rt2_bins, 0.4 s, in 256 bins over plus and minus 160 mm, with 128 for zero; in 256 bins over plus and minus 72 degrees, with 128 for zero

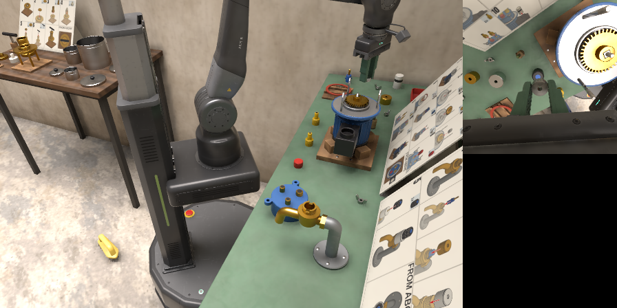R 521 -58 965, 0 0 -100, -89 -45 -1, 24. Base. Camera -49 -948 1459, 12 78 -61, 98 -20 -6

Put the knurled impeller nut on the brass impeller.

0 87 82 151 128 128 166 225 128 128 128
